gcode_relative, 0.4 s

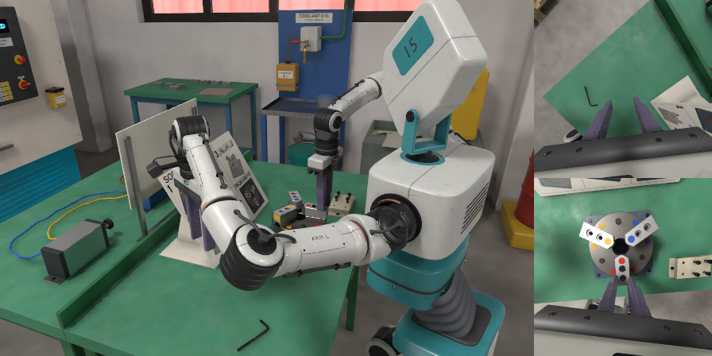R 321 35 136, 0 0 -100, 12 -99 0, 23. L 379 440 198, 0 0 -100, 99 -16 0, 50. Base. Camera -234 885 697, 61 -67 -42, -74 -67 -2

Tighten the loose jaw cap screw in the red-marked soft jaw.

T1 G91 G1 X3.8 Y-5.0 Z-0.3 A0.1 B0.0 C49.4 S22.5
